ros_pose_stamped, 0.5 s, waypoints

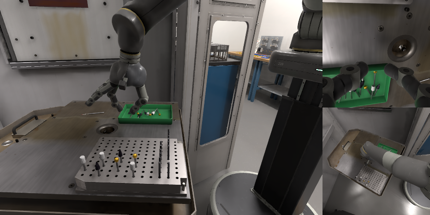R 701 -197 110, 8 -23 -97, 88 -44 18, 24, tips 0 -25 176, 30 122 159, 0 23 179, -30 123 158. Base. Camera 806 362 359, -36 -84 -41, -92 40 0
pose: {position: {x: 0.7014, y: -0.1967, z: 0.1099}, orientation: {x: 0.847, y: 0.516, z: -0.025, w: 0.123}}
gripper: {position: 0.0242}
thumb: {thumb_x: 0.0000, thumb_y: -0.0246, thumb_z: 0.1761}
index: {index_x: 0.0303, index_y: 0.1221, index_z: 0.1586}
middle: {middle_x: 0.0000, middle_y: 0.0229, middle_z: 0.1788}
ring: {ring_x: -0.0303, ring_y: 0.1229, ring_z: 0.1585}
base: {forward: 0.0000, left: 0.0000, turn_left: 0.000}

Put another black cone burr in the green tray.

pose: {position: {x: 0.7499, y: -0.0439, z: 0.1142}, orientation: {x: 0.823, y: 0.528, z: 0.198, w: -0.069}}
gripper: {position: 0.0238}
thumb: {thumb_x: 0.0000, thumb_y: -0.0253, thumb_z: 0.1760}
index: {index_x: 0.0303, index_y: 0.1245, index_z: 0.1575}
middle: {middle_x: 0.0000, middle_y: 0.0228, middle_z: 0.1778}
ring: {ring_x: -0.0303, ring_y: 0.1240, ring_z: 0.1575}
base: {forward: 0.0001, left: 0.0000, turn_left: 0.000}
